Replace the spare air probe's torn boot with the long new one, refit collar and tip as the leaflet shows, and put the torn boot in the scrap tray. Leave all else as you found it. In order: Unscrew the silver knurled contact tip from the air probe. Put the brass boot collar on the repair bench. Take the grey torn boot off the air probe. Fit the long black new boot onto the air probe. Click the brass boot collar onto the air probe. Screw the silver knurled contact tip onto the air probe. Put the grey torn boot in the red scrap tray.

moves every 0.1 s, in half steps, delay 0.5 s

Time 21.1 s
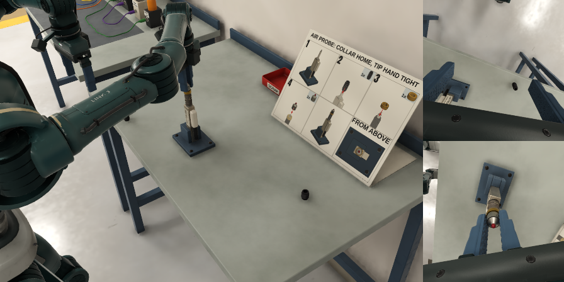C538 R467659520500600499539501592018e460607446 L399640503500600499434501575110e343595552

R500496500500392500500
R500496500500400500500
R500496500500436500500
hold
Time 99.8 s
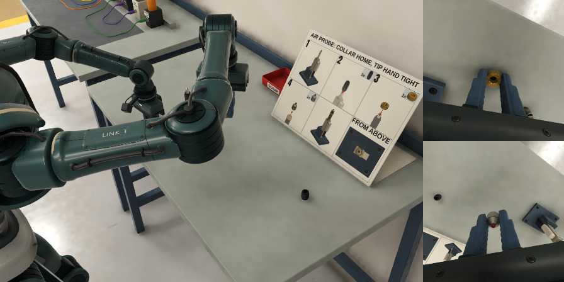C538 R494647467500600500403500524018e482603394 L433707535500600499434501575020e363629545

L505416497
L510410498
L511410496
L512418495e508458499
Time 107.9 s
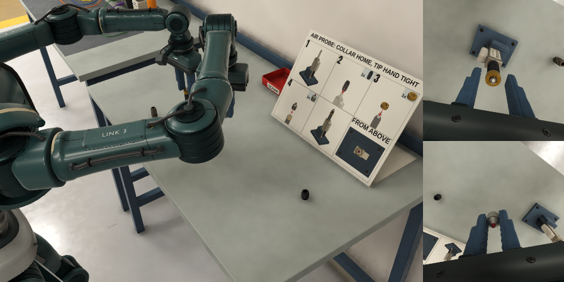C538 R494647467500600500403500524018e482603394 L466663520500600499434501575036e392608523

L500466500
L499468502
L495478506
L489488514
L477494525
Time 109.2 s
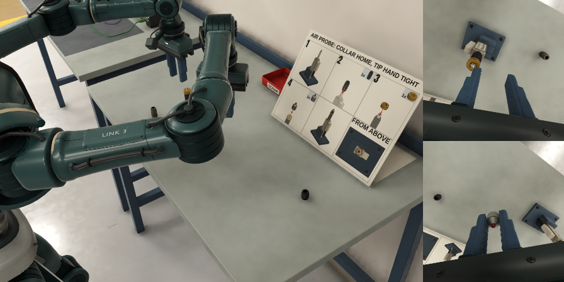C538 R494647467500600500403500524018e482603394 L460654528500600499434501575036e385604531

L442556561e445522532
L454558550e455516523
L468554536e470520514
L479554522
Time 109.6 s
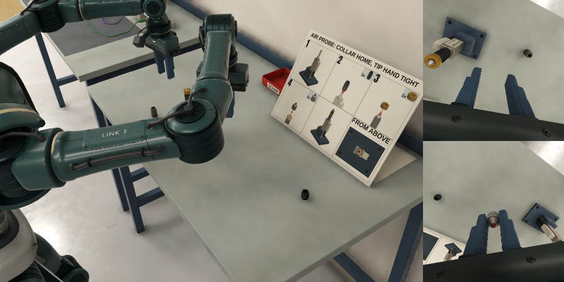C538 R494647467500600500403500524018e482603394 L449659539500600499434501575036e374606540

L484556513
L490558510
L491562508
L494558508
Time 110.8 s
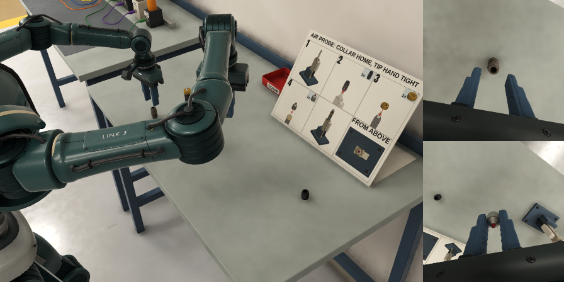C538 R494647467500600500403500524018e482603394 L432694557500600499434501575036e360623548

R491500521
R482502537
R475502552
R468502564
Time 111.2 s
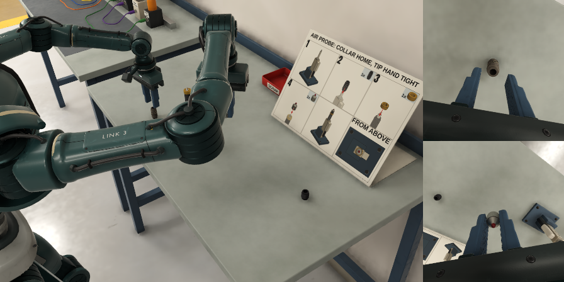C538 R494647467500600500403500524018e482603394 L432696557500600499434501575036e360623548

R463502573
R461502582
R457504586e474490585
R457504586501500498500
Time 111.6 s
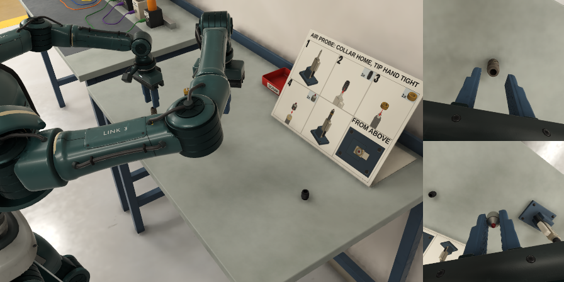C538 R491648473500600500403500524018e482603398 L432696557500600499434501575036e360623548

R458504585
R461506579
R463506570
R470506558
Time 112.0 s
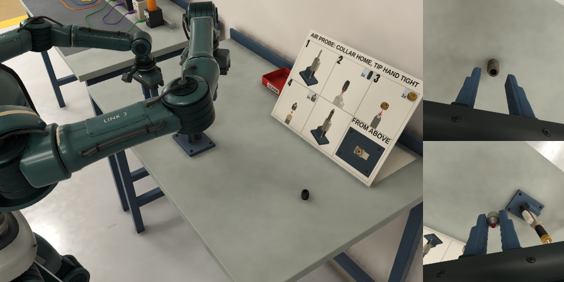C538 R483648490500600500403500524018e479603414 L432696557500600499434501575036e360623548

R477506546
R483508536
R486510527
R489512520
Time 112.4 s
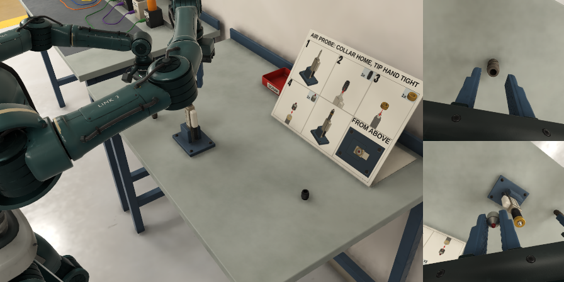C538 R473649508500600500403500524018e470602432 L432696557500600499434501575036e360623548

R493514515
R496514507
R497512503
R500510500
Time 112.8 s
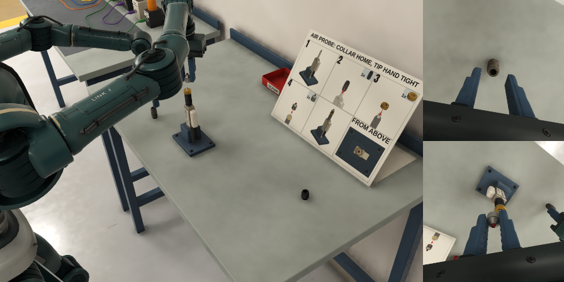C538 R468651517500600500403500524018e462602442 L432696557500600499434501575036e360623548

R500506500
R500504500
hold
hold
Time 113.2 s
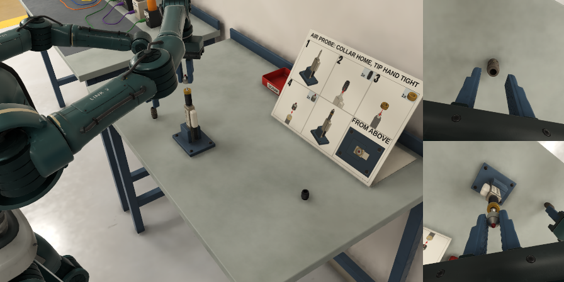C538 R467654520501600500403501524018e460604446 L432696557500600499434501575036e360623548

hold
R500502500
R500504500
R501504498
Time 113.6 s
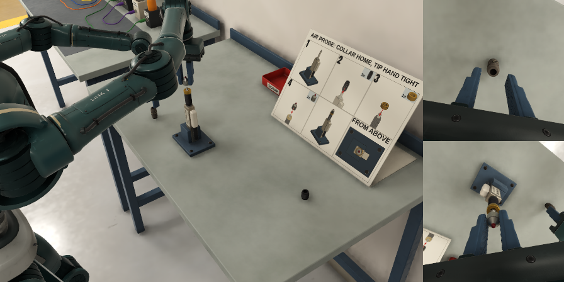C538 R467655520501600500403500524018e460605446 L432696557500600499434501575036e360623548

R501504498
R500504500
R499504502
R499504502
R500504500
R500504500
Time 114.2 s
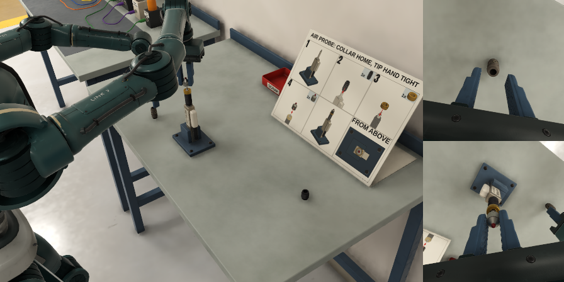C538 R467656520501600500403501524018e460605445 L432696557500600499434501575036e360623548

R500504500
R500504500
R500504500
R500504500
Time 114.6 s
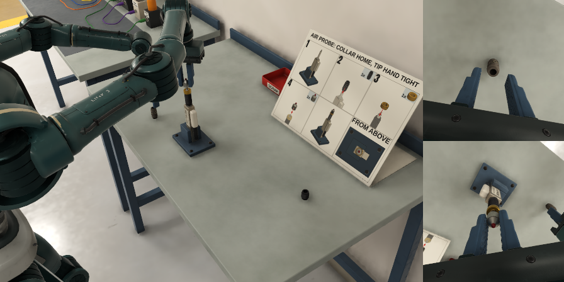C538 R467657520501600500403501524018e460606445 L432696557500600499434501575036e360623548

R500504500
R500504500
R500504500
R500504500
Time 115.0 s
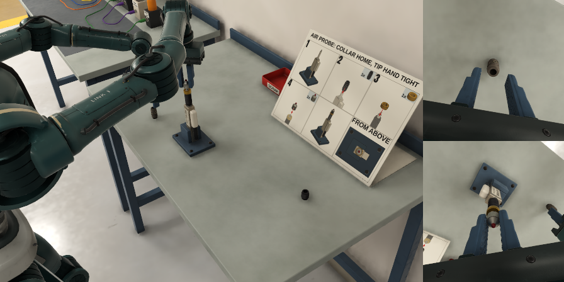C538 R467658520501600500403500524018e460606445 L432696557500600499434501575036e360623548

R500504500
hold
hold
R500504500500546500500
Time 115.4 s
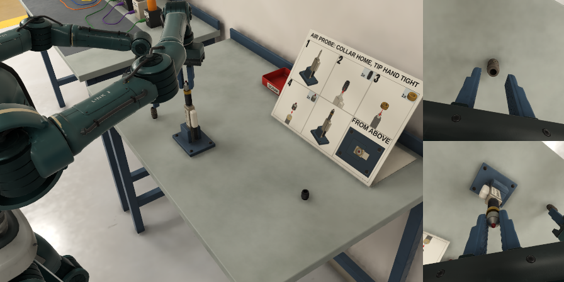C538 R467659520501600500403500524018e460607445 L432696557500600499434501575036e360623548

R500504500500592500500
R500504500500608500500
R500504500500610500500
R500504500500610500500
R500504500500610500500
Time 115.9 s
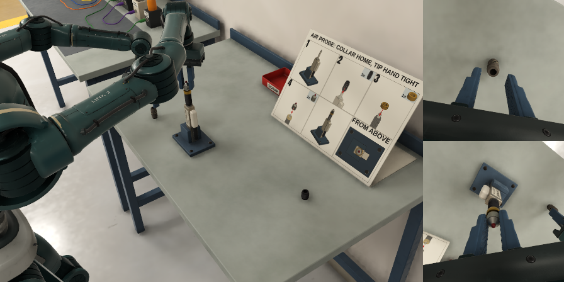C538 R467659520501600500404501528018e460607445 L432696557500600499434501575036e360623548

R500504500500610500500
R500504500500610500500
R500504500500610500500
R500504500500610500500
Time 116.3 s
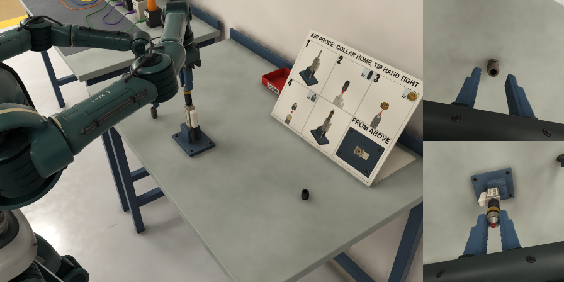C538 R467659520501600500454501589018e460607446 L432696557500600499434501575036e360623548

R500504500500610500500
R500504500500610500500
R500504500500612500500
R500504500500612500500
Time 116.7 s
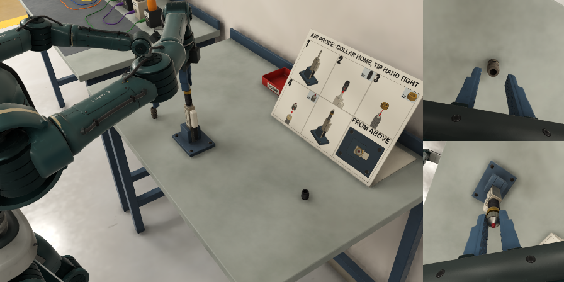C538 R467659520500600499534500594018e460606446 L432696557500600499434501575036e360623548

R500504500500610500500
R500504500500610500500
R500504500500610500500
R500504500500610500500
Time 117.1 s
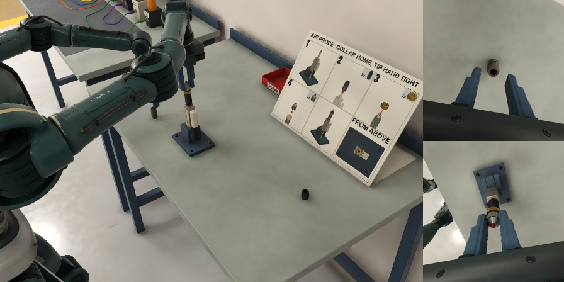C538 R467659520500600500592500539018e460606446 L432696557500600499434501575036e360623548

R500504500500610500500
R500504500500610500500
R500504500500610500500
R500502500500610500500
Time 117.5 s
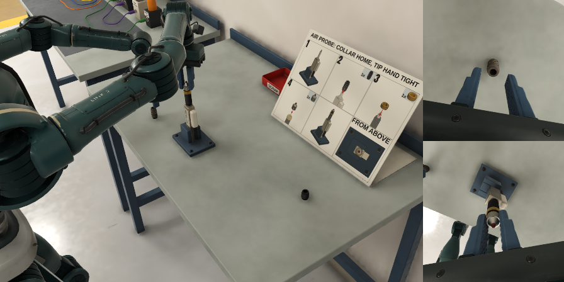C538 R467659520499600500591500459018e460606446 L432696557500600499434501575036e360623548

R500502500500610500500
R500504500500610500500
R500504500500610500500
R500504500500610500500
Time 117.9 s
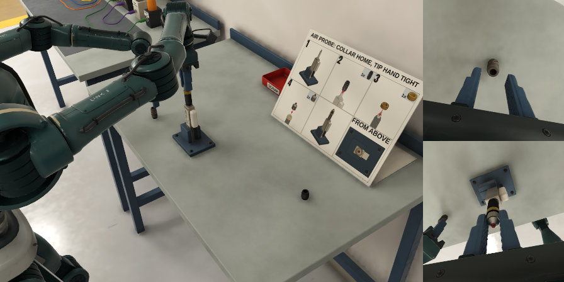C538 R467659520500600500532501405018e460606445 L432696557500600499434501575036e360623548

R500504500500610500500
R500504500500602500500
R500504500500564500500
hold
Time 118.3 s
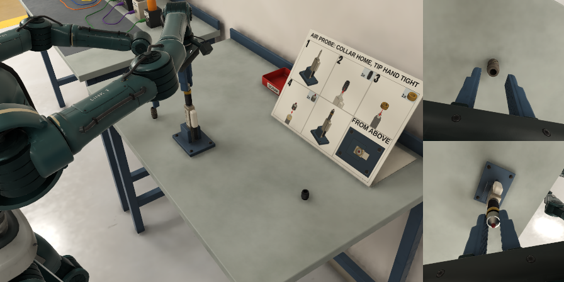C538 R467659520500600501452501412018e460605445 L432696557500600499434501575036e360623548

R500502500500504500500
hold
hold
hold
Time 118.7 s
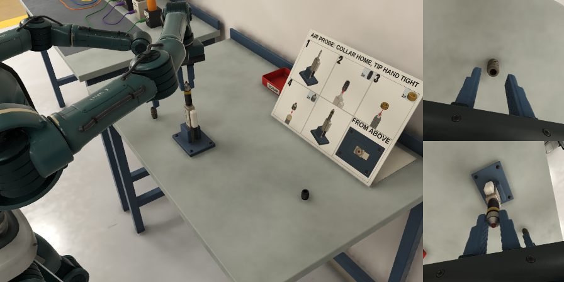C538 R467659520501600500405501470018e460605445 L432696557500600499434501575036e360623548

R500502500500500500514
R500502500500500500512
R500500500
hold
R500498500500492500500
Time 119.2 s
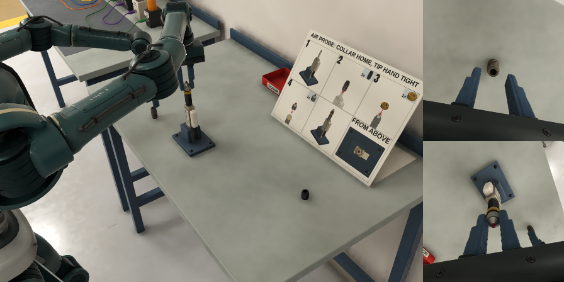C538 R467659520501600500403501474018e460605445 L432696557500600499434501575036e360623548

R500500500500454500500
R500500500500412500500
R500500500500394500500
R500500500500392500500
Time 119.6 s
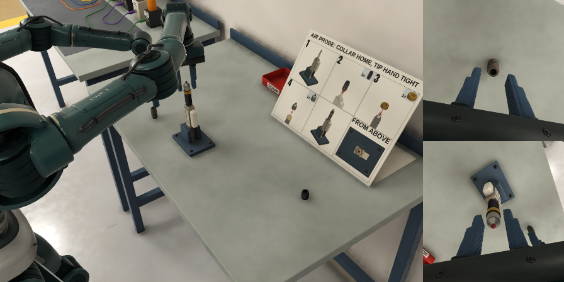C538 R467659520500600500403501474030e460605445 L432696557500600499434501575036e360623548

R500500500500392500500
R500500500500392500500
R500500500500390500500
R500500500500390500500
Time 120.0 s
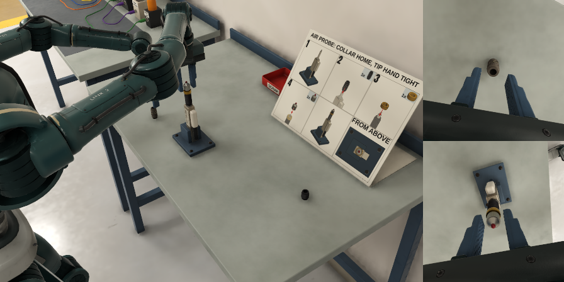C538 R467659520500600500418500443030e460605445 L432696557500600499434501575036e360623548

R502500501500392500500
R500500503500392500500
R499500502500390500500
R500500500500390500500
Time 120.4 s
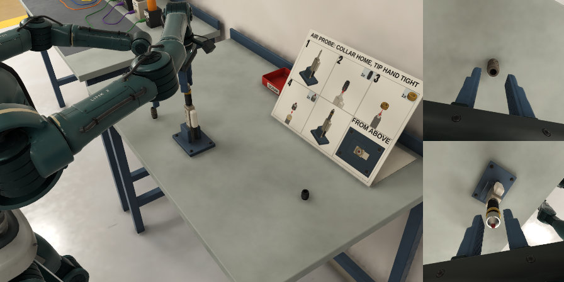C538 R467659520500600500485500401030e460606445 L432696557500600499434501575036e360623548

R501500498500392500500
R501502498500392500500
R501502498502392501500
R500500500502392501500
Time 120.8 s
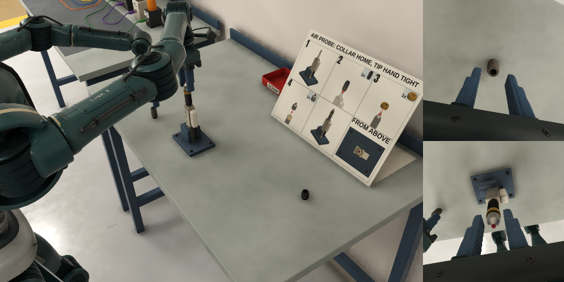C538 R467659521499600500563500422030e459606446 L432696557500600499434501575036e360623548

R500500500500390500500
R499500502500390500500
R500500500500392500500
R500500500500392500500
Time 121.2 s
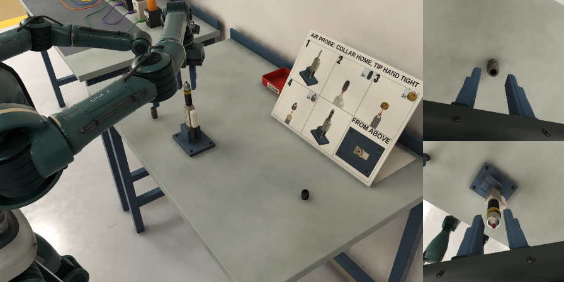C538 R467659521500600500600500493030e459606446 L432696557500600499434501575036e360623548

R500500500500390500500
R498500499500390500500
R498500499500392500500
R500500500500392500500
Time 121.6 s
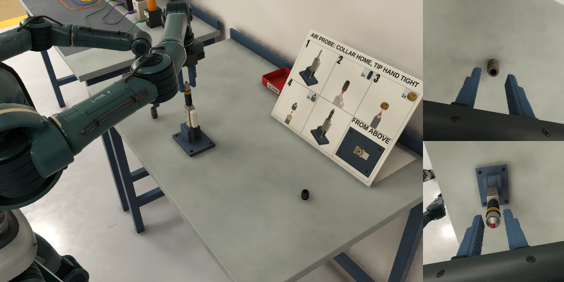C538 R467659521500600500573501569030e460607446 L432696557500600499434501575036e360623548

R502500501500392500500
R500500500500390500500
R500500500500390500500
R500500500500400500500
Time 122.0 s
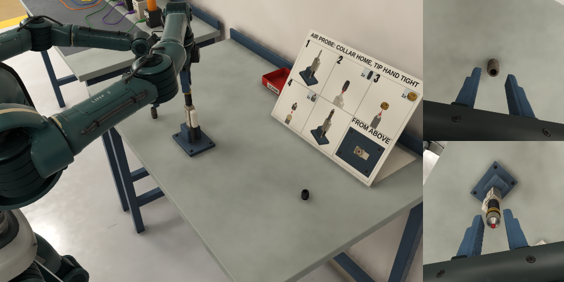C538 R467659520500600500498500600030e460607446 L432696557500600499434501575036e360623548

R500500500500438500500
R500500500500478500500
R500500500500496500500
R500500500500500500470
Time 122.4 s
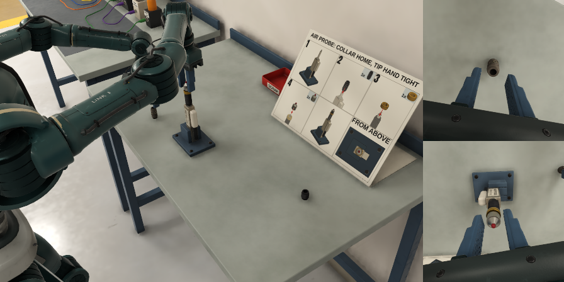C538 R467659520500600500426500567030e460607445 L432696557500600499434501575036e360623548

hold
hold
hold
R500500500500508500500
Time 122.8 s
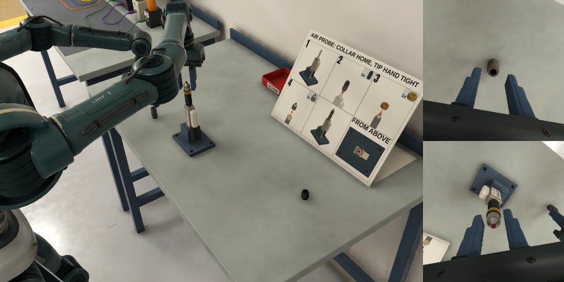C538 R467659520500600500403500524030e460607445 L432696557500600499434501575036e360623548

R500500500500546500500
R500500500500586500500
R500500500500604500500
R500500500500608500500
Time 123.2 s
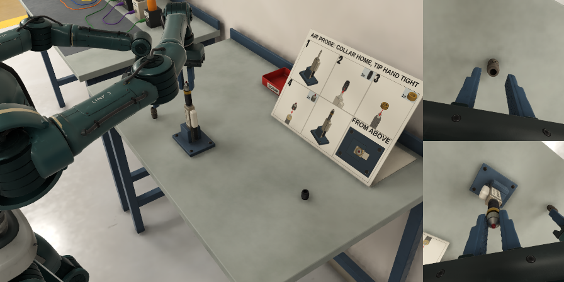C538 R467659520500600500403500524018e460607445 L432696557500600499434501575036e360623548

R500500500500610500500
R500500500500610500500
R500500500500610500500
R500500500500608500500
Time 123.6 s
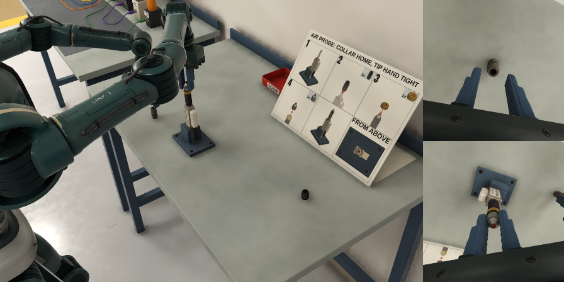C538 R467659520500600500416500555018e460607445 L432696557500600499434501575036e360623548

R500500500500608500500
R500500500500610500500
R500500500500610500500
R500500500500608500500
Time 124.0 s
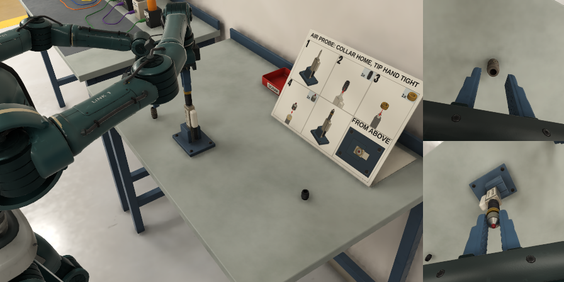C538 R467659520500600500484500599018e460607445 L432696557500600499434501575036e360623548

R500500500500608500500
R500500500500610500500
R500500500500610500500
R500500500500608500500
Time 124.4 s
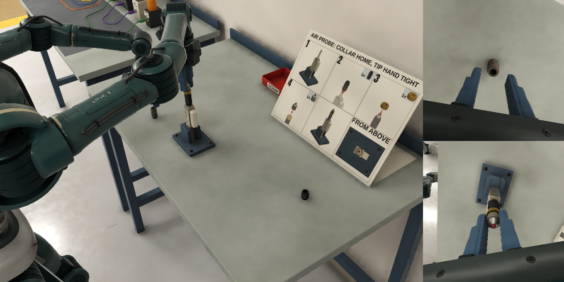C538 R467659520500600500561500579018e460607445 L432696557500600499434501575036e360623548

R500500500500608500500
R500500500500610500500e499494502
R500500500500610500500
R500500500500608500500
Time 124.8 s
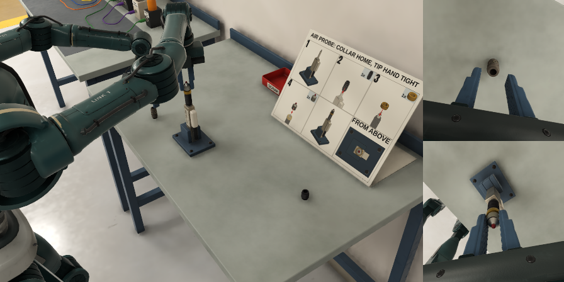C538 R467659521500600500600500508018e460607445 L432696557500600499434501575036e360623548

R500500500500608500500
R500500500500610500500
R500500500500610500500
R500500500500608500500
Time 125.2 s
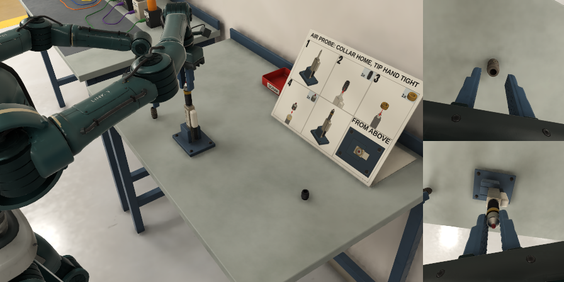C538 R467659521500600500574500432018e460606446 L432696557500600499434501575036e360623548

R500500500500608500500
R500500500500608500500
R500500500500610500500
R500500500500602500500
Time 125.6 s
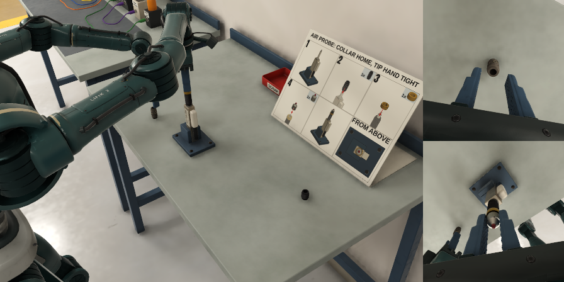C538 R467659520500600500500500400018e460606446 L432696557500600499434501575036e360623548

R500500500500564500500
hold
hold
hold
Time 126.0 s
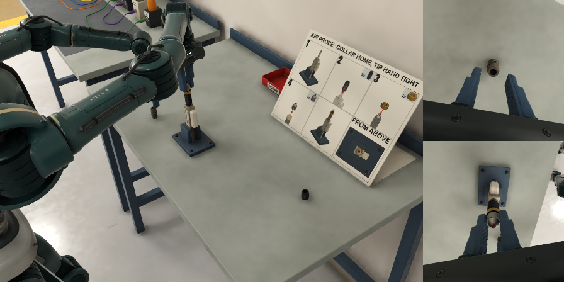C538 R467659520500600500427500432018e460605446 L432696557500600499434501575036e360623548

hold
R500500500500500500515
R500500500500500500512
hold
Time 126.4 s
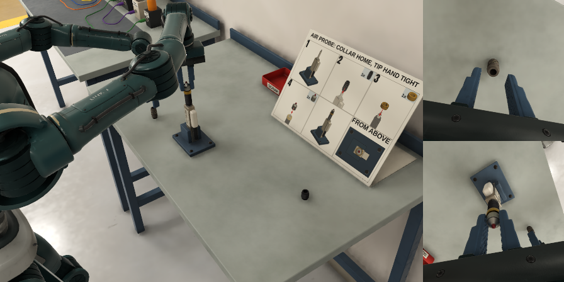C538 R467659520500600500403500474018e460605446 L432696557500600499434501575036e360623548

hold
R500500500500492500500
R500500500500454500500
R499500502500414500500
R499500502500396500500
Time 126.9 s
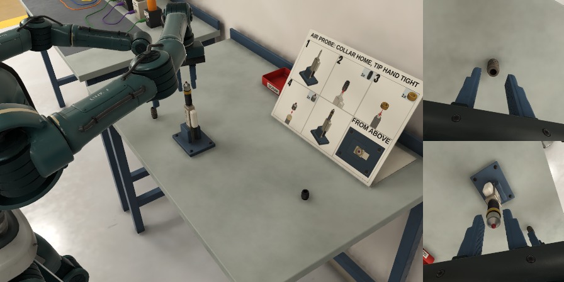C538 R467659520500600500403500474030e460605446 L432696557500600499434501575036e360623548

R500500500500392500500
R501500498500390500500
R501500498500390500500
R500500500500392500500
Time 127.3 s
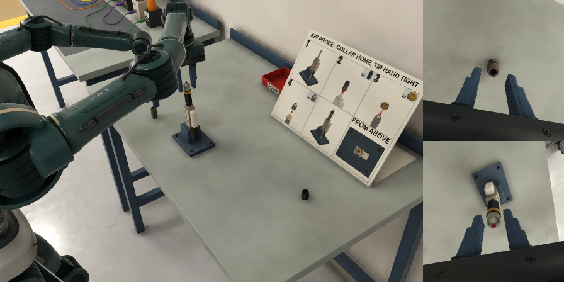C538 R467659520500600500412500452030e460605446 L432696557500600499434501575036e360623548

R499500502500392500500
R499500502502390501500
R500500500502390501500
R501500498500392500500
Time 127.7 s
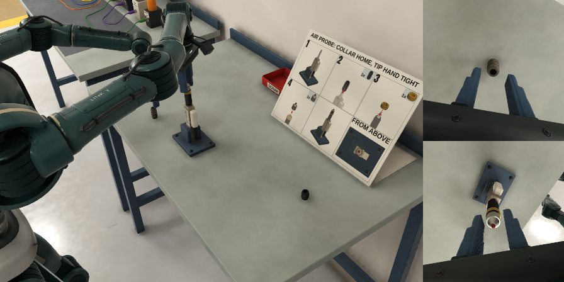C538 R467659520500600500475500403030e460606446 L432696557500600499434501575036e360623548

R500500500500392500500
R499500502500392500500
R500500500500392500500
R500500500500390500500
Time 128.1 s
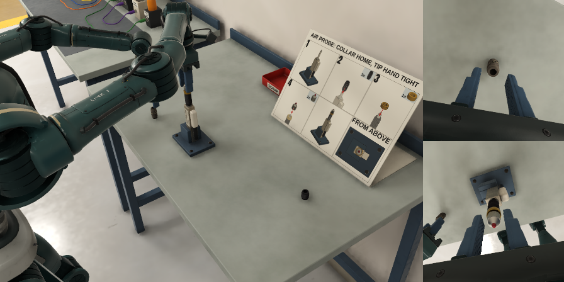C538 R467659520499600500555501416030e460606446 L432696557500600499434501575036e360623548

R500500500500390500500
R500500500500392500500
R500500500500392500500
R500500500502390501500
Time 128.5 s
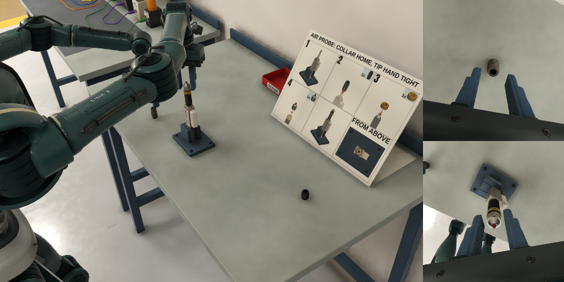C538 R467659521499600500598501483030e460606446 L432696557500600499434501575036e360623548

R500500500502390501500
R500500500500392500500
R500500500500392500500
R500500500500392500500
